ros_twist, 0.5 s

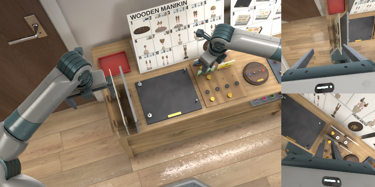R 669 -235 105, 3 3 -100, 44 -90 -2, 26. L 592 248 300, 0 1 -100, 1 -100 -1, 128. Base. Camera 218 136 1233, 35 -5 -94, -28 -96 -5

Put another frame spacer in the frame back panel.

right_twist: {linear: {x: 0.056, y: -0.148, z: -0.038}, angular: {x: -0.03, y: 0.05, z: -0.65}}
right_gripper: {position: 0.026}
left_twist: {linear: {x: 0.000, y: -0.001, z: 0.000}, angular: {x: 0.00, y: 0.00, z: 0.00}}
left_gripper: {position: 0.128}
cmd_vel: {linear: {x: 0.000, y: 0.000}, angular: {z: 0.000}}
